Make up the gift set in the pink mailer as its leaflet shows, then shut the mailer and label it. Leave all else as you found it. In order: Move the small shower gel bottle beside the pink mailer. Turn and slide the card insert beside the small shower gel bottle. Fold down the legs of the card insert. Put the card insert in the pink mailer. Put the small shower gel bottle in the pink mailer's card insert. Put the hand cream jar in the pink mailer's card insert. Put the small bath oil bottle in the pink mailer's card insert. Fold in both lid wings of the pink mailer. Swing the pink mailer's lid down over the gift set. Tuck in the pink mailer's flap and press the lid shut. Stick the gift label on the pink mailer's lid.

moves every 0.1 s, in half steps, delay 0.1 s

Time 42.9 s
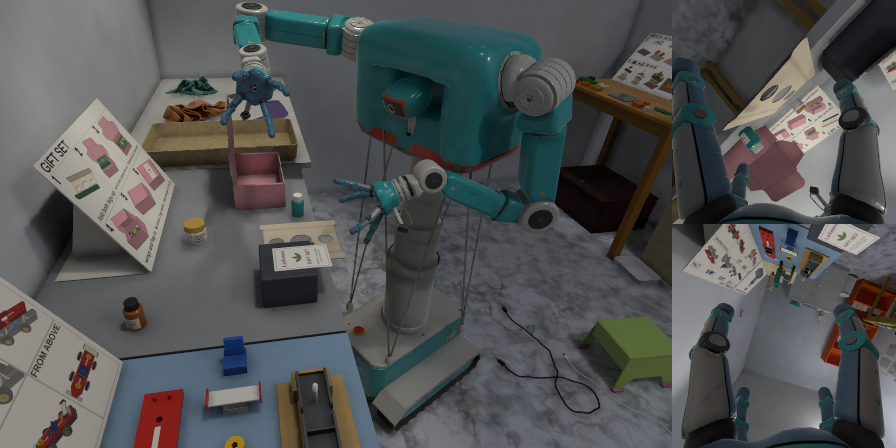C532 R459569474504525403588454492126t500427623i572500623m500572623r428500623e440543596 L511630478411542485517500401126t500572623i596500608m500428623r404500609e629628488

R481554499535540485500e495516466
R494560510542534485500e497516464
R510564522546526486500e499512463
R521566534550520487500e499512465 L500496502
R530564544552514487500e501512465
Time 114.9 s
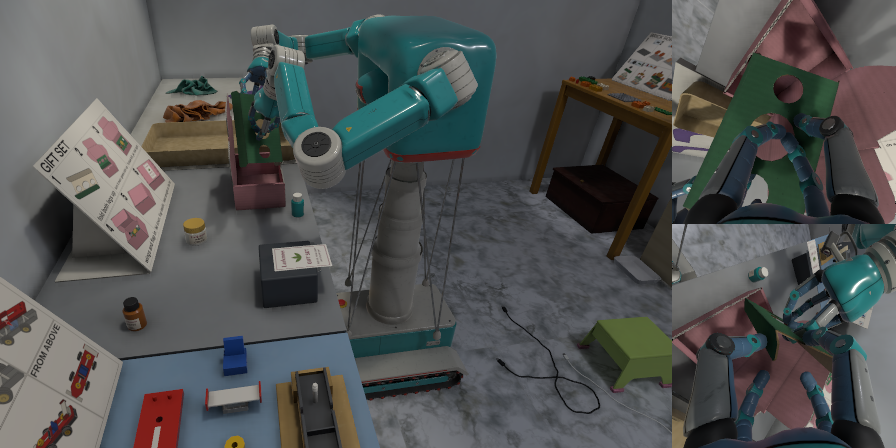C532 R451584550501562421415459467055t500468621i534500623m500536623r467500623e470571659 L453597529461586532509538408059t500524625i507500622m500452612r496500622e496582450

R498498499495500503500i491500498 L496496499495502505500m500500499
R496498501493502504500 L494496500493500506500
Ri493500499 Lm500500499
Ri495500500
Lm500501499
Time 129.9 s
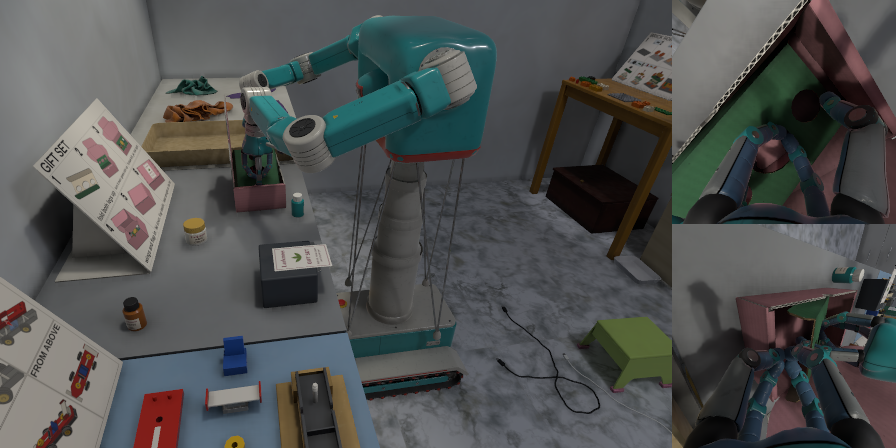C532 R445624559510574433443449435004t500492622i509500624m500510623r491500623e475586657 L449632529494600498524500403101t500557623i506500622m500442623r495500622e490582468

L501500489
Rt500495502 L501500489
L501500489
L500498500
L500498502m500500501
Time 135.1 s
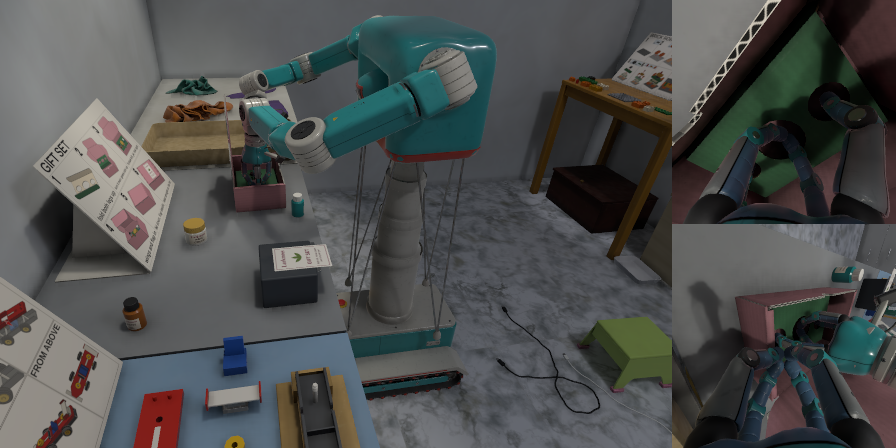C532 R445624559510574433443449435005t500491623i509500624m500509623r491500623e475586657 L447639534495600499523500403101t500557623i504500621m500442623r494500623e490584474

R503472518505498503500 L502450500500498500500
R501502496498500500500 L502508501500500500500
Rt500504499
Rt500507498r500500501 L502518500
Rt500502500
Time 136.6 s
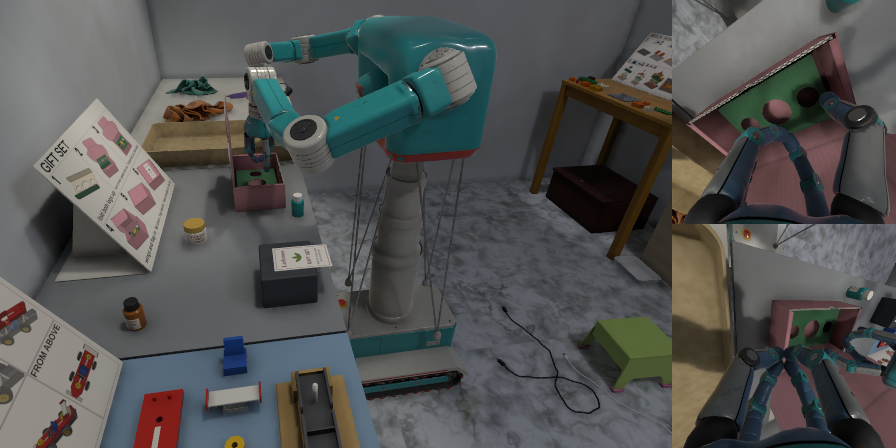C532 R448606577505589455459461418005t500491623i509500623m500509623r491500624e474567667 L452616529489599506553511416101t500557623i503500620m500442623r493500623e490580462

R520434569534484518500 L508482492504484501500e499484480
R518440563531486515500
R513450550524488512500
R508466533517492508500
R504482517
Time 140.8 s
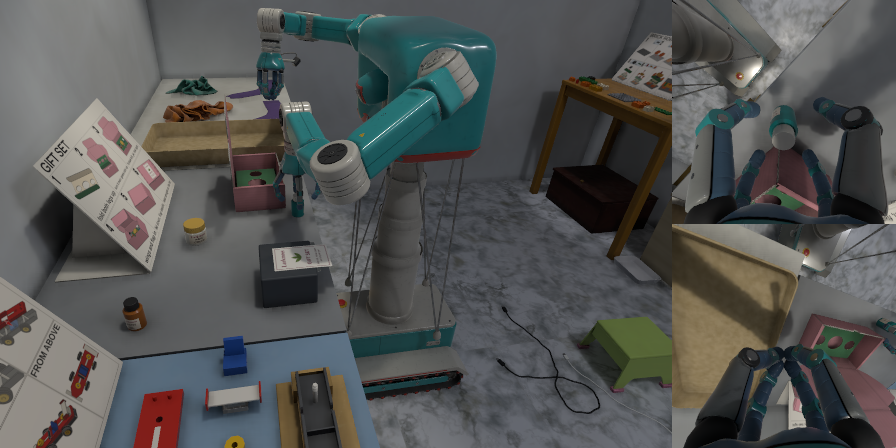C532 R452593593495598479473478406005t500491623i509500623m500509623r491500624e476553672 L479632503500600500518500402069t500545623i538500624m500462623r463500623e505582436

L500494502t500495500i498500500m500502500r501500500
Lt500497499i491500498m500509498r509500498
Lt500497500i498500500m500501500r501500500
Lm500501500
Lt500495499i495500499m500505499r504500499
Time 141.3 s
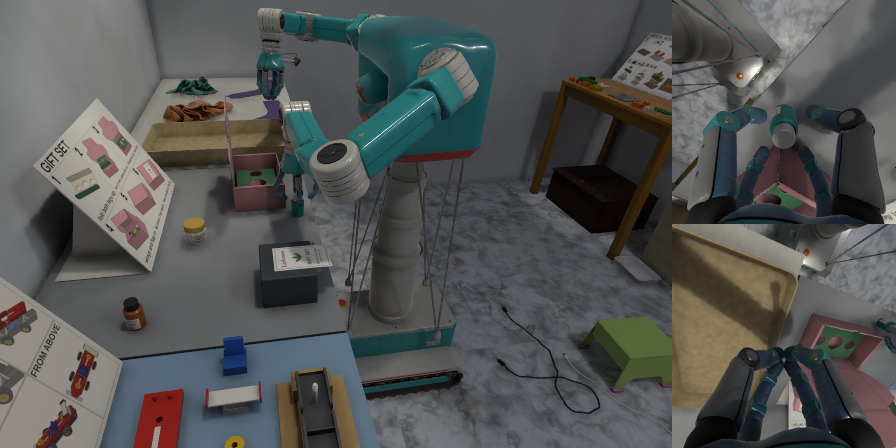C532 R452593593495598479473478406005t500491623i509500623m500509623r491500624e476553672 L479632504500600500518500402058t500538623i533500623m500467623r467500623e505582436

Lt500495500i495500500m500505500r504500500
Lt500496500i495500500r504500500
Lt500496501i496500501m500504501r503500501
Lt500496500i496500500m500504500r504500500
Lt500495500i495500500m500505500r504500500
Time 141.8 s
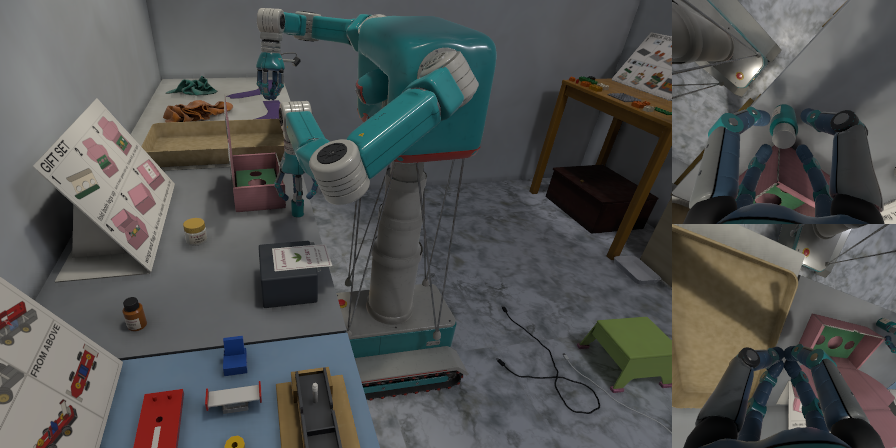C532 R452593593495598479473478406005t500491623i509500623m500509623r491500624e476553672 L479632504500600500518500402044t500531623i527500623m500473623r472500623e505582436

Lt500495500i495500500m500505500r505500500
Lt500495500i495500500m500505500r504500500
Lt500495500i495500500m500505500r504500500
Lt500495500i495500500m500505500r505500500
Lt500495500i495500500m500505500
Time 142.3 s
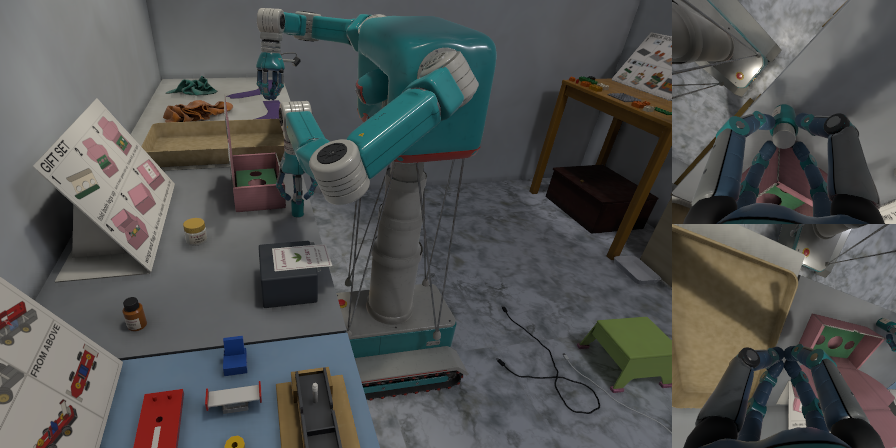C532 R452593593495598479473478406005t500491623i509500623m500509623r491500624e476553672 L479632504500600500518500402030t500523623i520500623m500480623r478500623e505582436

Lt500495500i495500500m500505500r505500500
Lt500495500i494500500m500505500r505500500
Lt500495500i494500500m500506500r505500500
Lt500499500i498500499m500502499r501500500
L502498500t500496497i491500495m500508495r508500496
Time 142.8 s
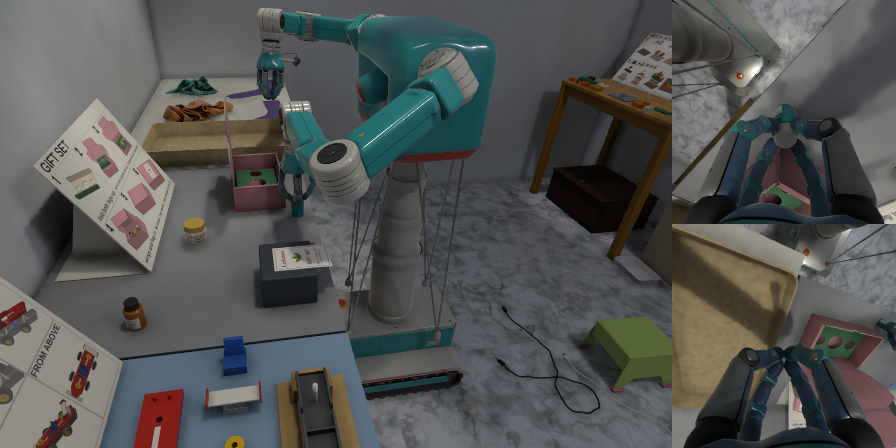C532 R452593593495598479473478406005t500491623i509500623m500509623r491500624e476553672 L479632504500600500518500402021t500518624i516500625m500484624r482500624e505582436

Lt500491495i485500492m500514492r514500493
Lt500488494i482500490m500517491r517500491
Lt500489495
Li483500491
Lt500490495
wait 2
L500486500
L500474500
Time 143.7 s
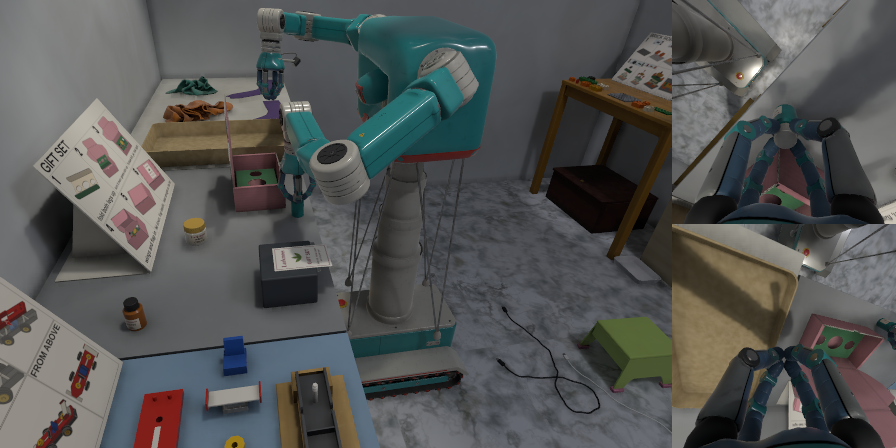C532 R452593593495598479473478406005t500491623i509500623m500509623r491500624e476553672 L479631503500600500518500402019t500517622i515500623m500485623r483500623e505582436

L500460500
L496446499500496500500
L481428497500486500500
L466414496500478500500e473430499
L453406495500472500500e469416502
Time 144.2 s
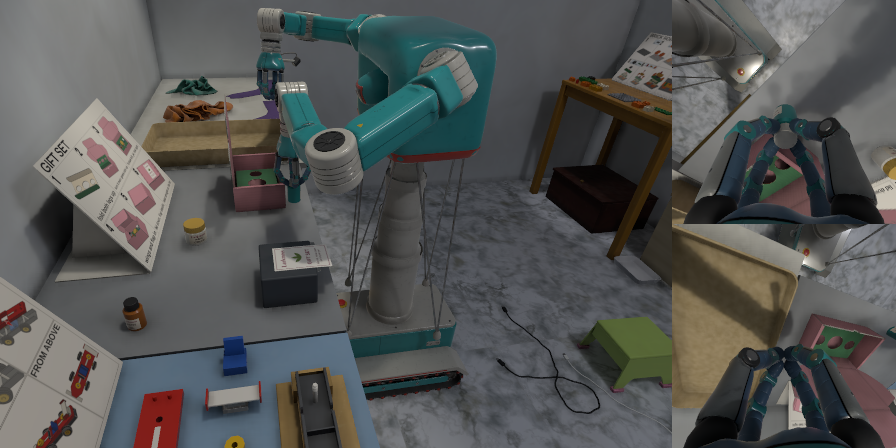C532 R451593593495598479473478406005t500491623i509500623m500509623r491500624e476553672 L474614503500600500529500404019t500517622i515500623m500485623r483500623e501572435

L447408503500466500500e468414512
L447438536500464500500e459444541
L448468569500462500500e452474570
L453494591500464500500
L456506596500466502500
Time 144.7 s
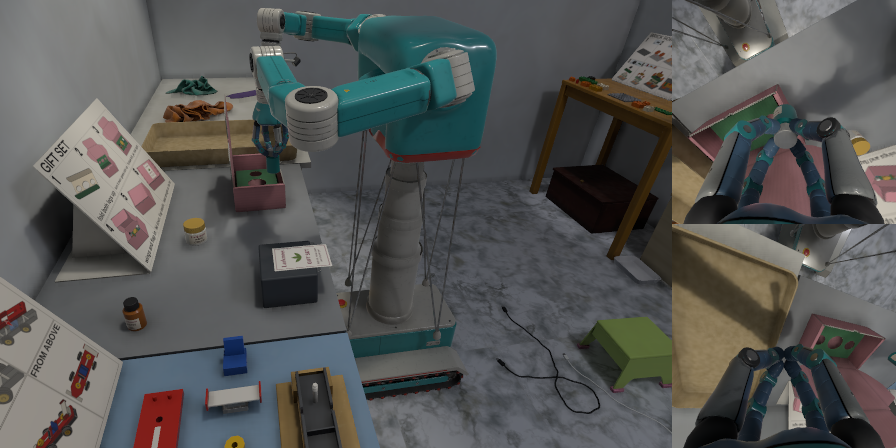C532 R451593593495598479473478406005t500491623i509500623m500509623r491500624e476553672 L460604518500600500559500419019t500517622i515500623m500485623r483500623e490560449

L459512597500468502500
L459512599500468500500
L459512599500468500500
L461514597500468502500
L465526581500472502500
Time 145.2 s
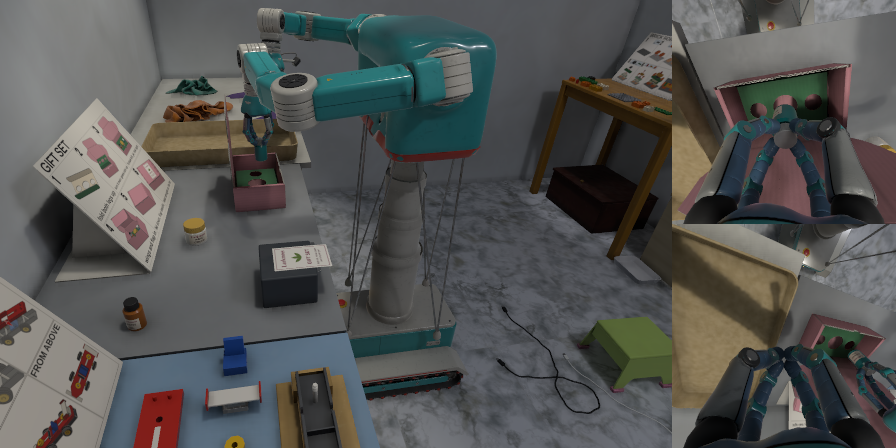C532 R451593593495598479473479406005t500491623i509500623m500509623r491500624e476553672 L448608543501600500580499440019t500517622i515500623m500485623r483500623e482561477

L473540563500480502500
L484548533500490502500
L494544510500496502500
L500528500
hold
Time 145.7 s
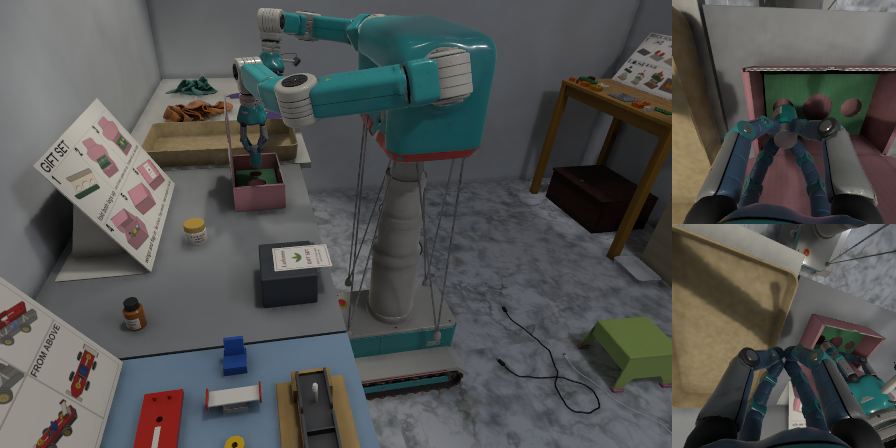C532 R451593593495598479473478406005t500491623i509500623m500509623r491500624e476553672 L445619550500600500584500446019t500517622i515500623m500485623r483500623e483565488

hold
hold
L500498498513500503500
L500500498524500504500
L499502496526500504500
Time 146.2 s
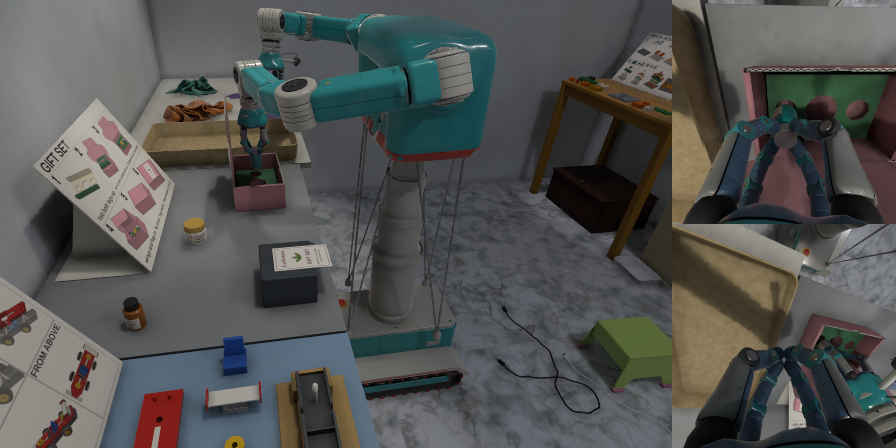C532 R451593593495598479473478406005t500491623i509500623m500509623r491500624e476553672 L445620550498600508584506447019t500517622i515500623m500485623r483500623e484568483

L500502500524500504500
L500500502515500502500
hold
hold
L502496500
hold
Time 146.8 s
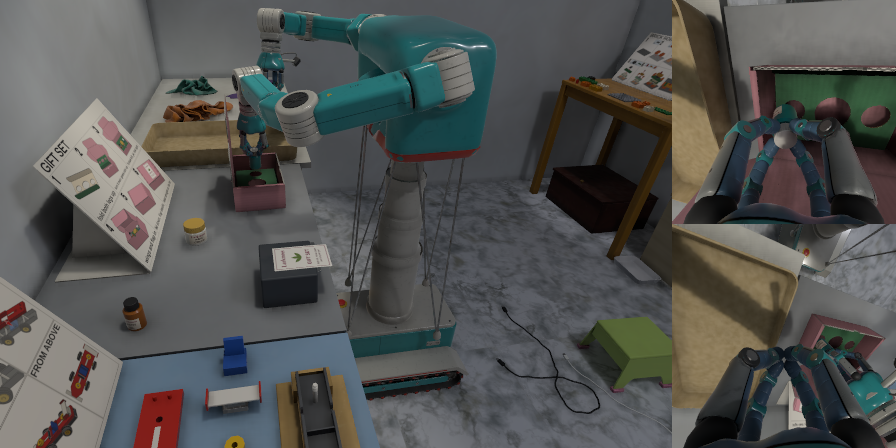C532 R451593593495598479473478406005t500491623i509500623m500509623r491500624e476553672 L444620550497598520584513448019t500517622i515500623m500485623r483500623e485571478

hold
L502496501498500492500
L502496501496500483500
L500494502495500479500
L500496500493500479500
L500496500493500481500
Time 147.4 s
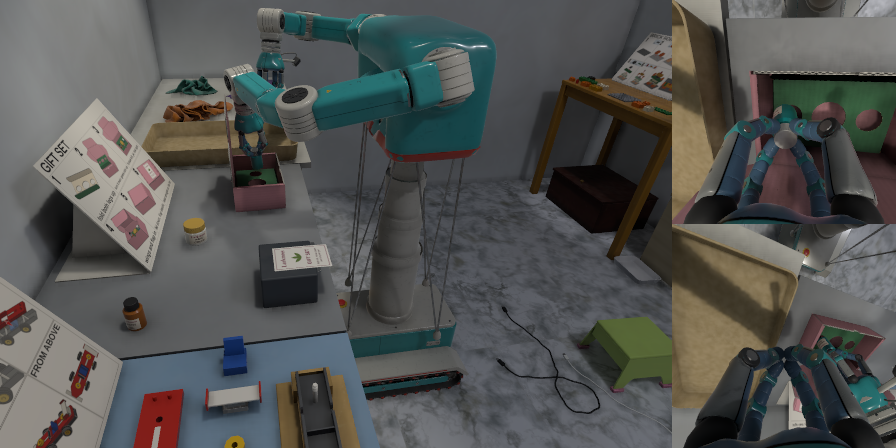C532 R451593593495598479473478406005t500491623i509500623m500509623r491500624e476553672 L445620550513598515585497447019t500517622i515500623m500485623r483500623e484569484

L502496500494500483500
L502494500498500490500
L502496500499500496500
hold
hold
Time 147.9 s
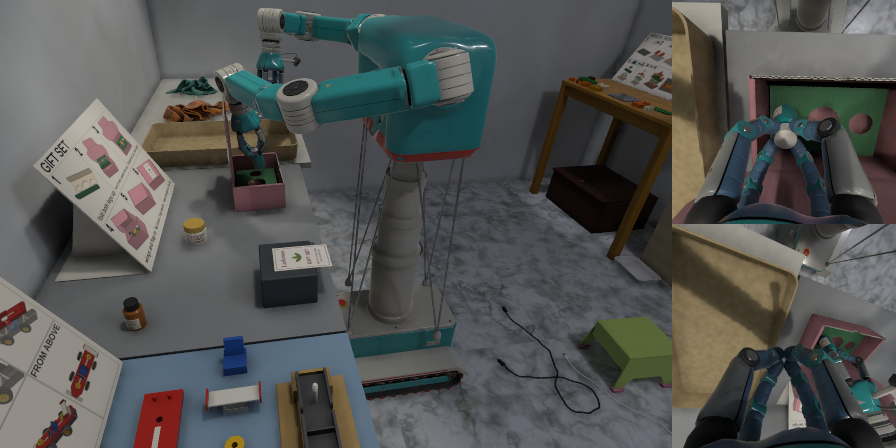C532 R451593593495598479473478406005t500491623i509500623m500509623r491500624e476553672 L445620550519597513585490447019t500517622i515500623m500485623r483500623e484568489

L498504500
L494512501
L496510501
hold
Lm499515492r517500491
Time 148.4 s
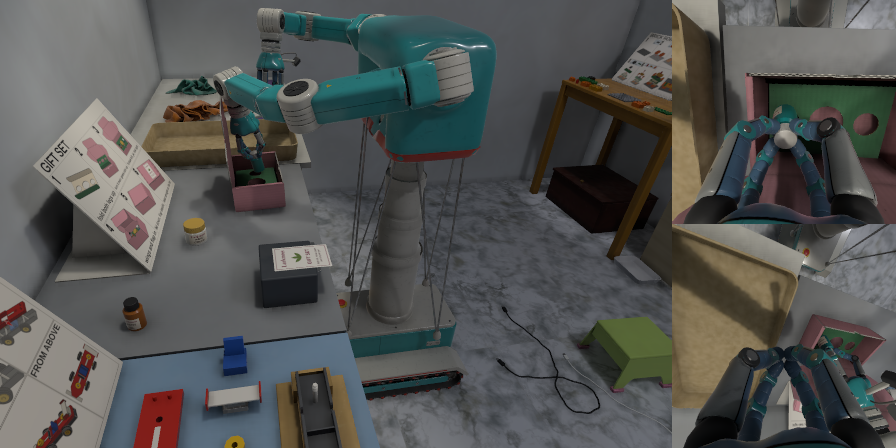C532 R451593593495598479473478406005t500491623i509500623m500509623r491500624e476553672 L444623550519597513585490447019t500517622i515500623m500485623r483500623e484569490

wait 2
L502498501
L502504501
L502506500
L500508500
L500508500
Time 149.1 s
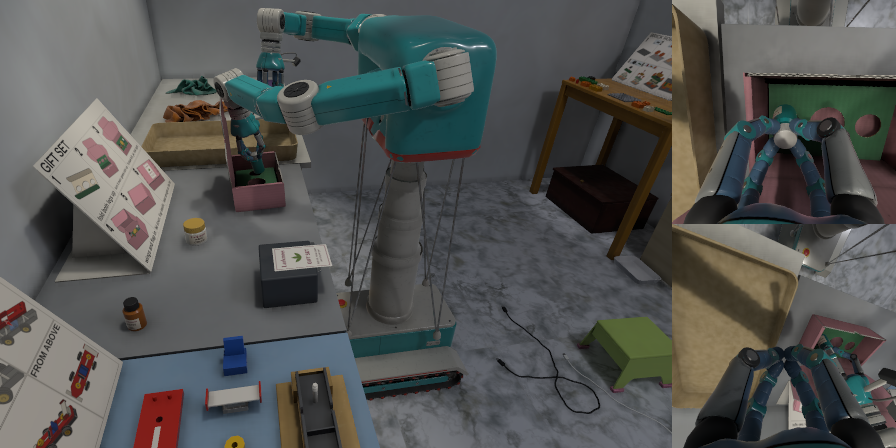C532 R451593593495598479473478406005t500491623i509500623m500509623r491500624e476553672 L444624550519597513585491447019t500517622i515500623m500485623r483500623e484570491

L502508501
L502508500
L502496500
hold
hold
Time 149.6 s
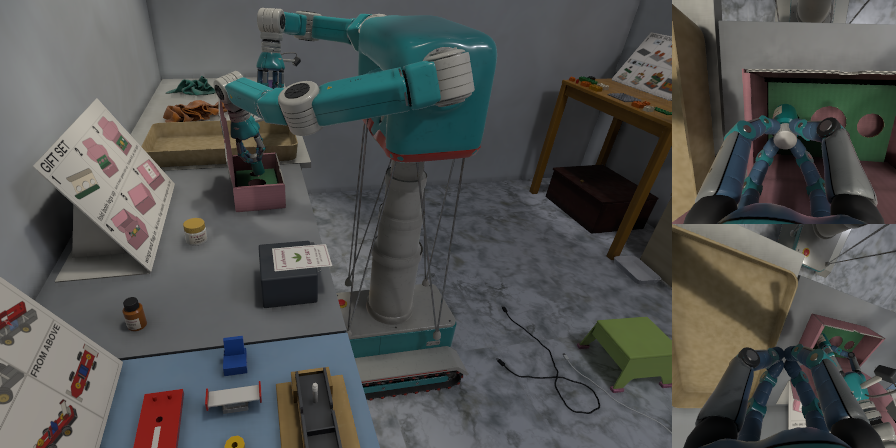C532 R451593593496598479473478406005t500491623i509500623m500509623r491500624e476553672 L444625550519597513585490447018t500517622i515500623m500485623r483500623e485570491

hold
hold
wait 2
L502498501
hold
L502500500
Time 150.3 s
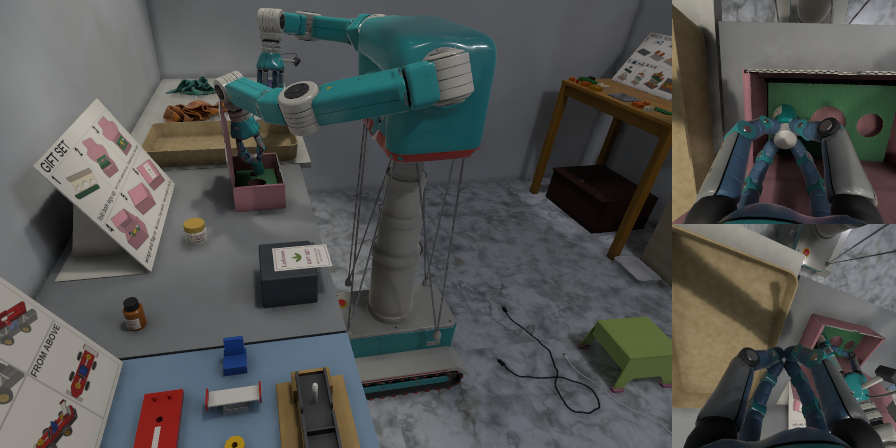C532 R452593593495598479473478406005t500491623i509500623m500509623r491500624e476553672 L444625550519597513585490447018t500517622i515500623m500485623r483500623e485570491

hold
L502498500
L502494501
hold
L502494500
L501494498
hold
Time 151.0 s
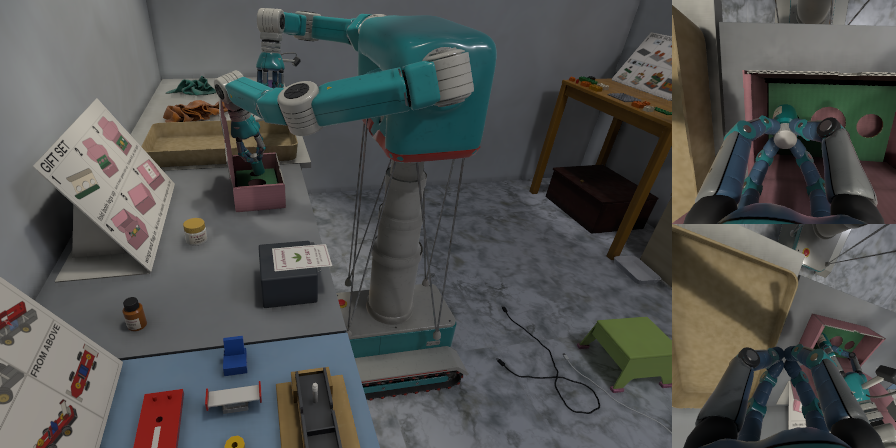C532 R451593593495598479473478406005t500491623i509500623m500509623r491500624e476553672 L444625550519597513585490447018t500517622i515500623m500485623r483500623e485570491

hold
L502498500
L502500500
L502502500
hold
L502500501
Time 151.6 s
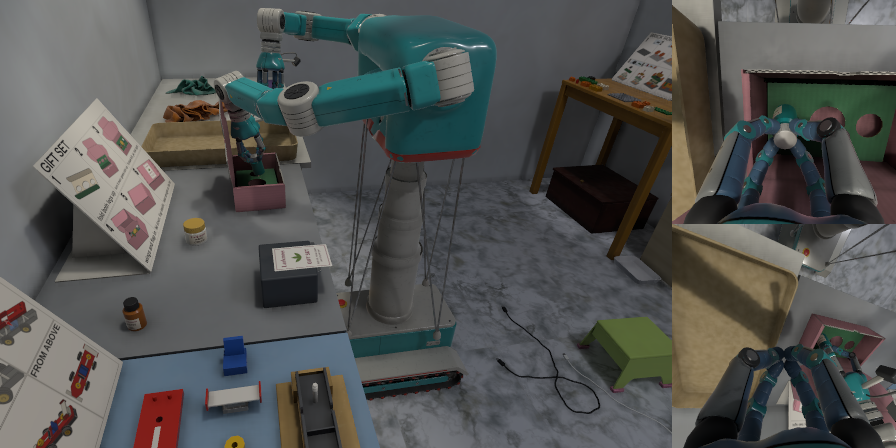C532 R452593593495598479473478406005t500491623i509500623m500509623r491500624e476553672 L444625550519597513585491447018t500517622i515500623m500485623r483500623e485570491

hold
L500498500
hold
L500496500
L499494502
L501494504
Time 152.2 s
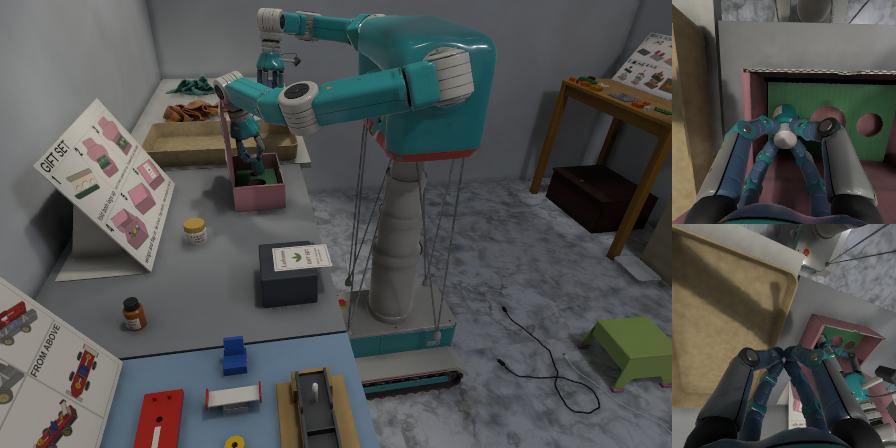C532 R452593593495598479473478406005t500491623i509500623m500509623r491500624e476553672 L443625550519597513585490448018t500517622i515500623m500485623r483500623e485570491

L503492505
L503492503
hold
L502498501
hold
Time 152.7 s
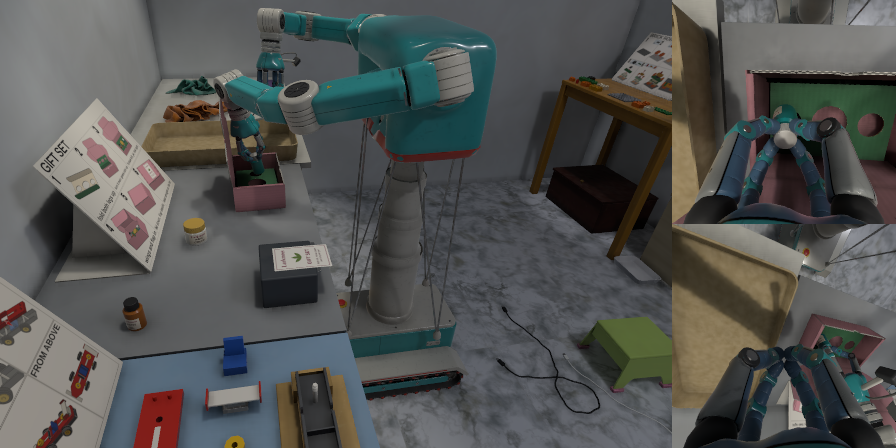C532 R451593593495598479473478406005t500491623i509500623m500509623r491500624e476553672 L444625551519597513585490447018t500517622i515500623m500485623r483500623e485570492

L502500500m499515493
L502500500
L502502500
hold
L502500500
L503496497
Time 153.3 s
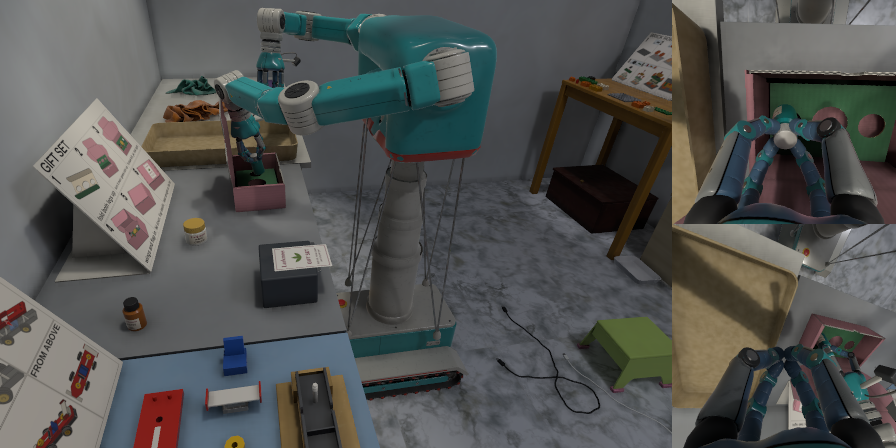C532 R452593593495598479473478406005t500491623i509500623m500509623r491500624e476553672 L444625550519597513585491447018t500517622i515500623m500485623r483500623e485570492

hold
L504496499
L503492497t500491496m499515492
L503494497
Lt500492497i485499493m499513494r515499493
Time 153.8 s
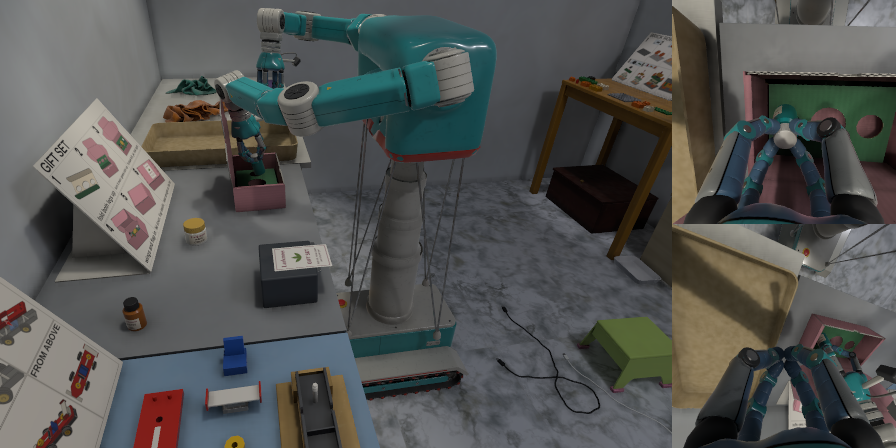C532 R452593593496598479473478406005t500491623i509500623m500509623r491500624e476553672 L444625550519597513585490448019t500517622i515500623m500485623r483500623e485570490

L502500501t500494498i488499494m499510496r512499494
L502500501t500494497m499510495
Lm499511495
L502500500t500492496i486499492m499512494r514499493
Lt500491496i484499491m499514493r515499492
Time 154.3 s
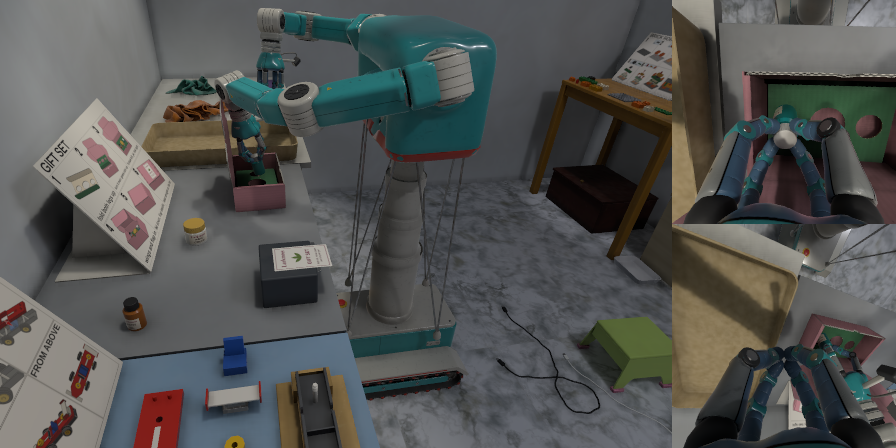C532 R452593593495598479473478406005t500491623i509500623m500509623r491500624e476553672 L444625550519597513585491447019t500517622i515500623m500485623r483500623e485570490

L501496498t500490496i483499491m499515492r517499491
Lm499515492
L500496498m499515492
L497496497m499515492
L498496499m499515492
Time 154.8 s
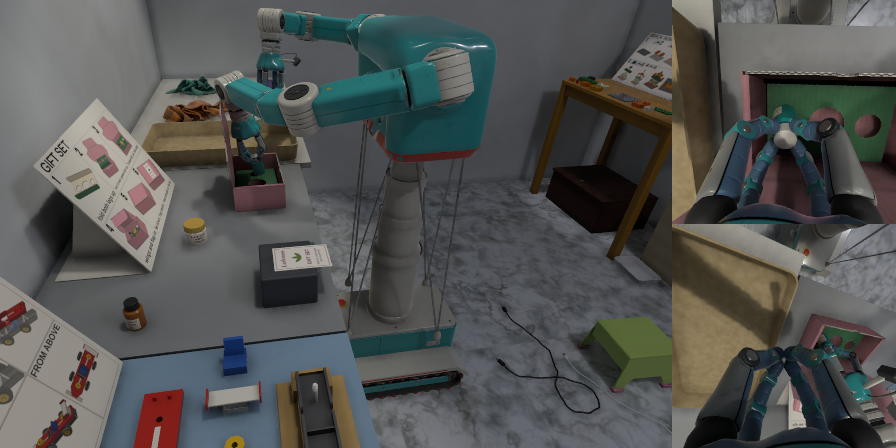C532 R452593593495598479473478406005t500491623i509500623m500509623r491500624e476553672 L444625549519597513585490447019t500517623i515500623m500485623r483500622e485570490

L500498502m499515492
Lm499515492
L502500501i483499491m499515492
Lm499515492r517499491
L504498501i483499491m499515492r517499491
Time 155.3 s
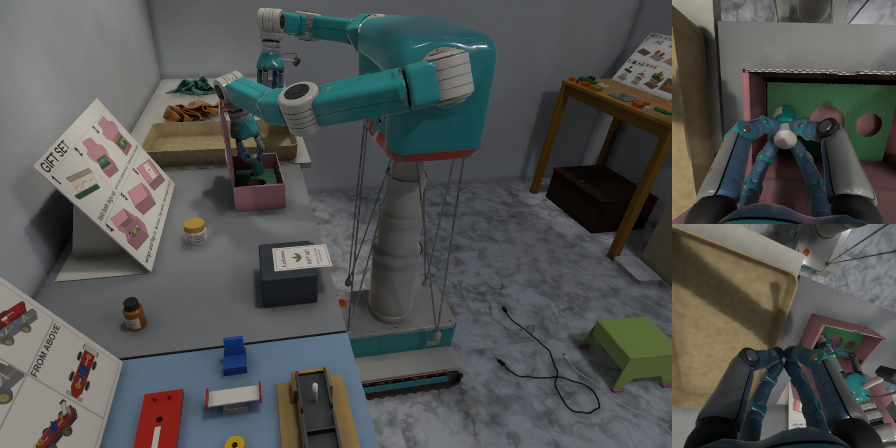C532 R452593593495598479473478406005t500491623i509500623m500509623r491500624e476553672 L444625549519597513585491447018t500517623i515500623m500485623r483500622e485570491

Li483499491m499515492r517499491
L500496498i483499491m499515492r517499491
Lt500490495i483499491m499515492r517499491
L498496500i483499491m499515492r517499491
L499494502i483499491m499515492r517499491
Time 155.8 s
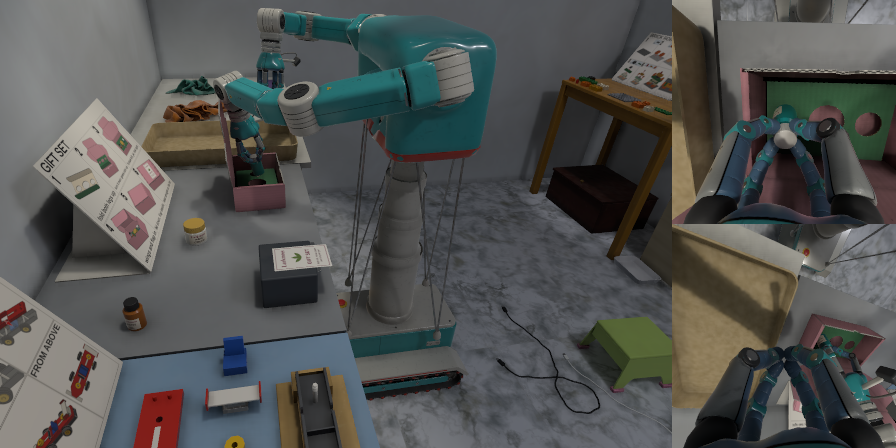C532 R452593593495598479473478406005t500491623i509500623m500509623r491500624e476553672 L443625549519597513585490448018t500517623i515500623m500485623r483500622e485570491

L499494504i483499491m499515492r517499491
L501496504i483499491m499515492r517499491
L500498502t500492496i485499492m499513494r514499493
L502500500t500494497i488499494m499510495r512499494
L502500500i488499494m499510495r512499494
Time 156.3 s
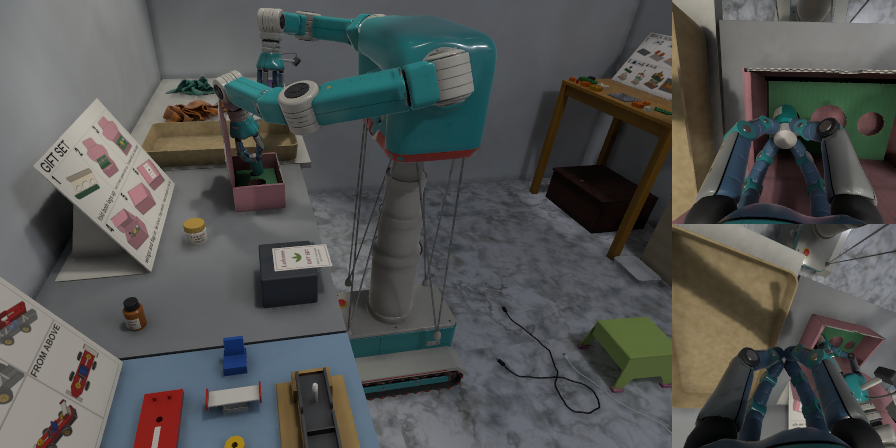C532 R452593593495598479473478406005t500491623i509500623m500509623r491500624e476553672 L443625550519597513585490447019t500517623i515500623m500485623r483500622e485570492

L502500500i488499494m499510495r512499494
L502500500t500492496i486499493m499512494r514499493
L502498500t500491496i485499492m499513494r515499493
L500496502t500490495i483499491m499515492r517499491
L500496502i483499491m499515492r517499491
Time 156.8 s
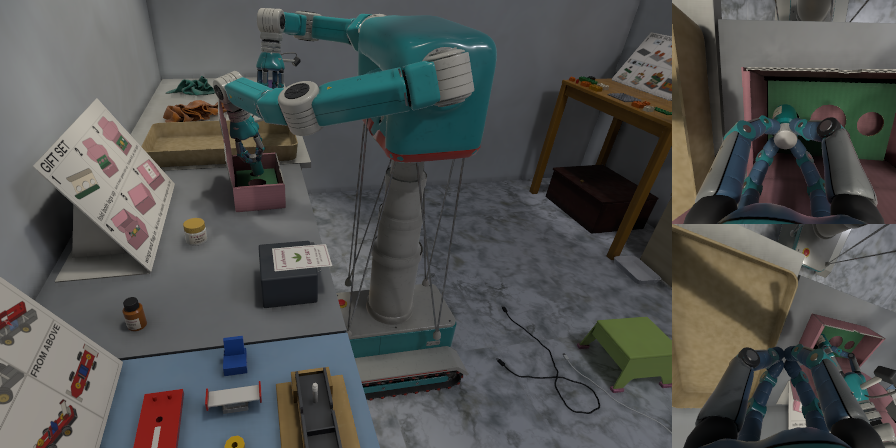C532 R452593593495598479473478406005t500491623i509500623m500509623r491500624e476553672 L443625550519597513585490447019t500517622i515500623m500485623r483500622e485570492

Li483499491m499515492r517499491
L502498500i483499491m499515493
L502500500i483499491m499515493
Li483499491m499515493
L502500501i483499491m499515492
Li483499491m499515492
L501496506i483499491m498515492
Li483499491m498515493r517499492
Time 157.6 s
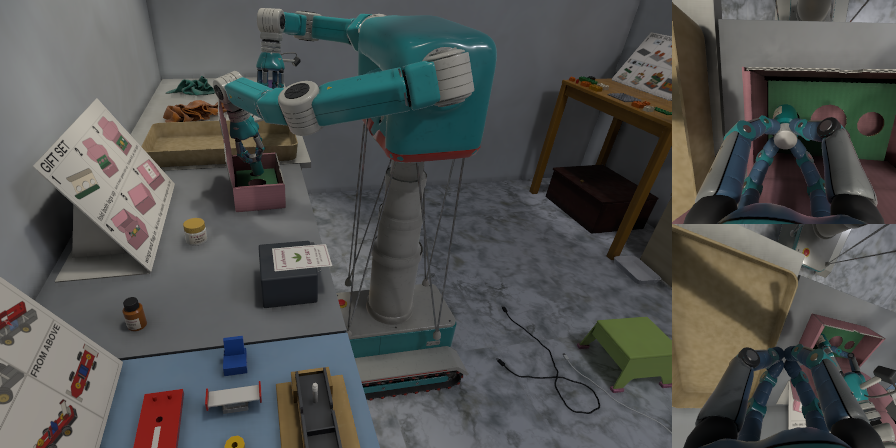C532 R452593593495598479473478406005t500491623i509500623m500509623r491500624e476553672 L443625550519597513585491448018t500517622i515500623m500485623r483500622e485570492

L503494503i483499491m498515493r517499492
L505494503i483499491m498515493r517499492
L504494501i483499491m498515492r517499491
L504492499i483499491m498515492r517499491
Li483499491m498515492r517499491
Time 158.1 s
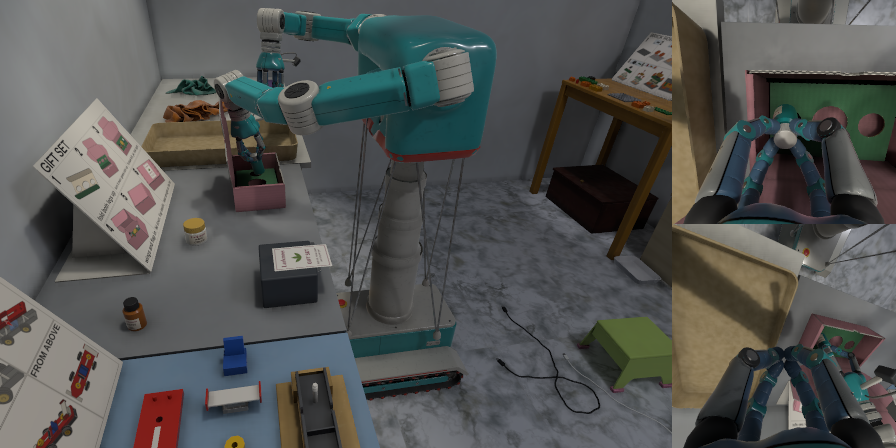C532 R451593593495598479473478406005t500491623i509500623m500509623r491500624e476553672 L444625550519597513585490447019t500517622i515500623m500485623r483500623e485570492

L502496501i483499491m498515492r517499491
L502498501i483499491m498515492r517499491
L502500501i483499491m498515492r517499491
Li483499491m498515492r517499491
L502500501i483499491m498515492r517499491
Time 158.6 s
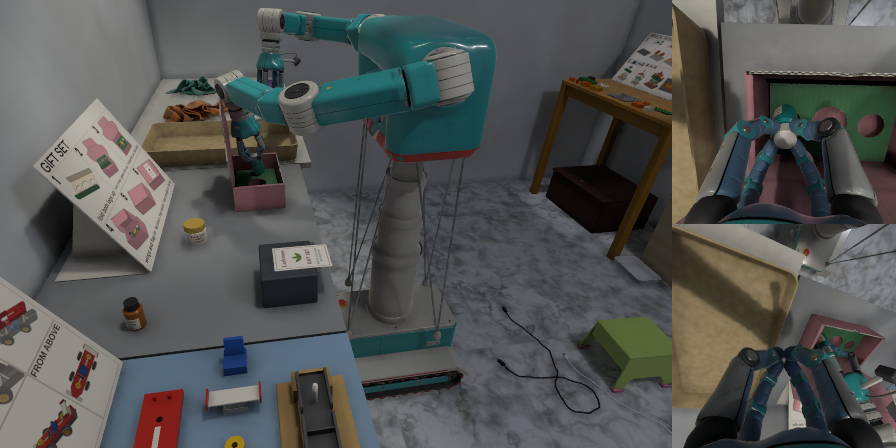C532 R452593593495598479473478406005t500491623i509500623m500509623r491500624e476553672 L444625551519597513585491447019t500517622i515500623m500485623r483500623e485570492

Li483499491m498515492r517499491
L502500500i483499491m498515492r516499491
Li483499491m498515492r516499491
L502496500i483499491m498515492
L504496499i483499491m498515492r516499492
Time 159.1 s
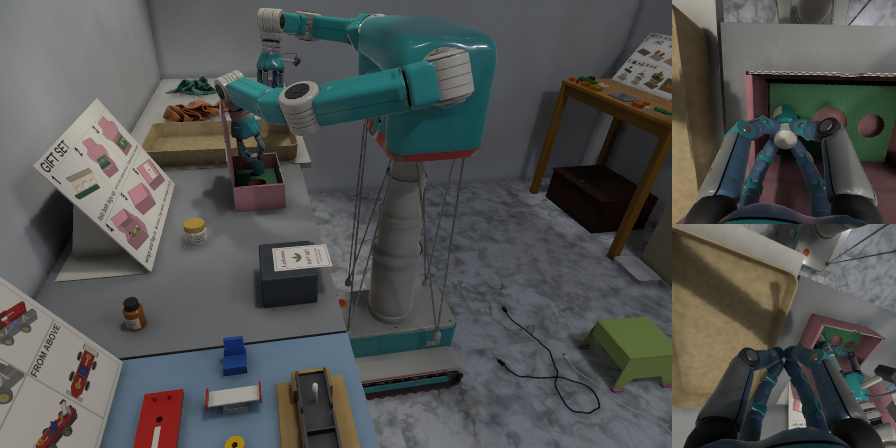C532 R451593593495598479473478406005t500491623i509500623m500509623r491500624e476553672 L444625551519597513585491447018t500517622i515500623m500485623r483500622e485570492

Li483499491m498515492r516499492
L503494497i483499491m498515492r516499492
Li483499491m498515492r516499492
Li483499491m498515492r516499492
L502498501i483499491m498515492r516499492
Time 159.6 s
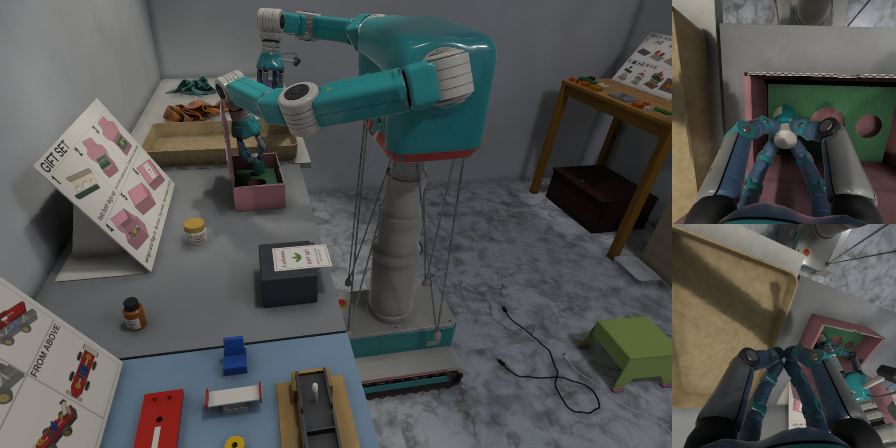C532 R451593593495598479473478406005t500491623i509500623m500509623r491500624e476553672 L444625550519597513585490448018t500517622i515500623m500485623r483500622e485570491

L504500501i483499491m498515492r516499492
Li483499491m498515492r516499492
L502500500i483499491m498515492r516499492
L502502501i483499491m498515492r516499492
Li483499491m498515492r516499492
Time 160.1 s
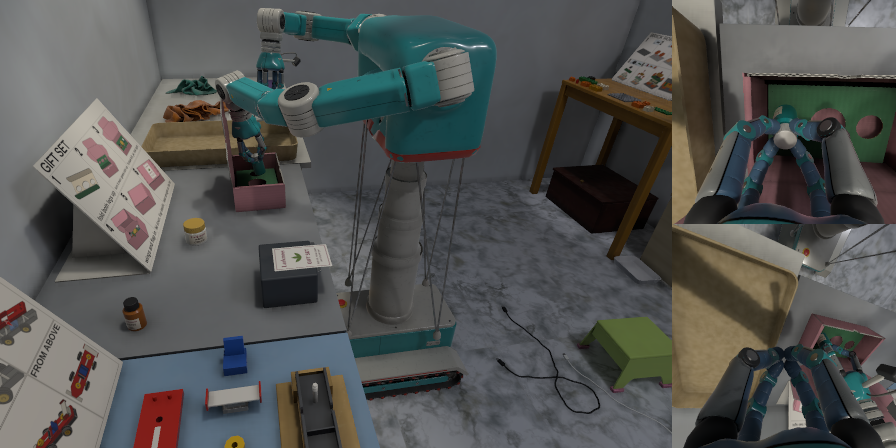C532 R452593593495598479473478406005t500491623i509500623m500509623r491500624e476553672 L445625550519597513585491447018t500517622i515500623m500485623r483500622e485571491

Li483499491m498515492r516499492
Li483499491m498515492r516499492
L502500500i483499491m498516492r516499492
Li483499491m498516492r516499492
L502498500i483499491m498516492r516499492
Li483499491m498516492r516499492
L502500500i483499491m498516492r516499492
Li483499491m498516492r516499492
L502498500i483499491m498516492r516499492
L501496496i483499491m498516492r516499492
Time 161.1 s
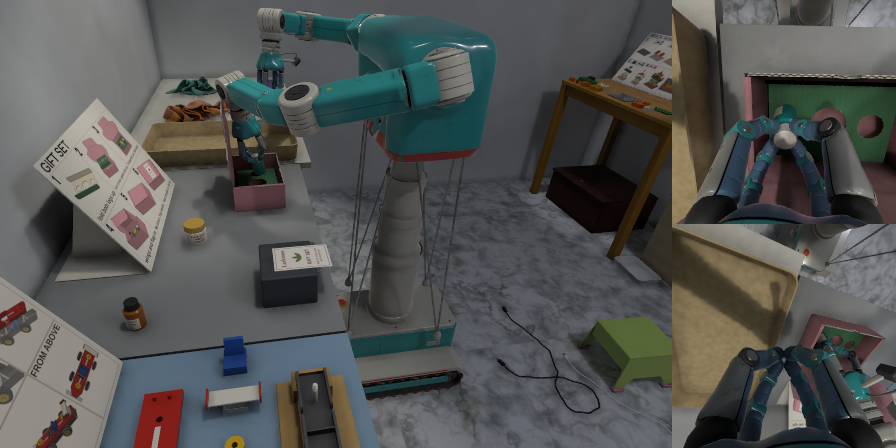C532 R452593593495598479473478406005t500491623i509500623m500509623r491500624e476553672 L445625550519597513585491447018t500517622i515500623m500485623r483500622e485571491

Li483499491m498516492r516499492
L503496495i483499491m498516492r516499492
L501494498i483499491m498516492r516499492
L500496498i483499491m498516492r516499492
L502498500i483499491m498516492r516499492
